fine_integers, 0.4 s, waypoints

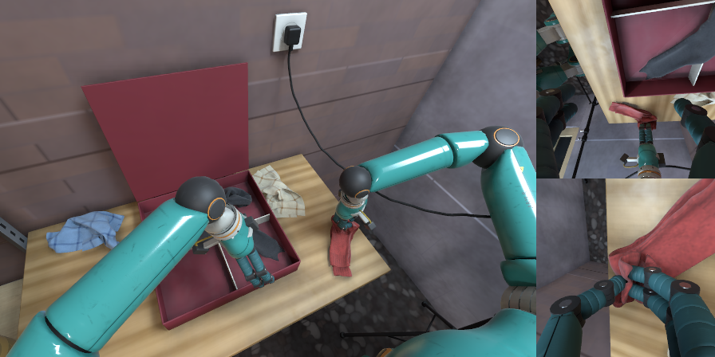R 475 -172 793, 4 -33 -94, -9 94 -33, 0, tips 0 -8 144, 12 8 145, -12 8 146. L 440 154 915, -8 -40 -91, 99 -17 -1, 109, tips 0 64 146, 12 -63 147, -12 -63 146. Base. Camera 224 278 1447, 56 -34 -75, -43 -90 8
47459,-17154,79272,-1501,30741,-5175,0,0,-810,14369,1152,819,14493,-1151,817,14582,44025,15378,91522,21733,18309,-4657,10929,0,6374,14584,1152,-6270,14710,-1151,-6260,14640,0,0,0

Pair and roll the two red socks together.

47642,-14673,78795,-1448,29633,-9140,35,0,-333,14168,1151,594,14387,-1152,334,14387,44002,15415,91543,21725,18303,-4662,11008,0,6396,14578,1151,-6309,14702,-1152,-6345,14702,2,0,-1
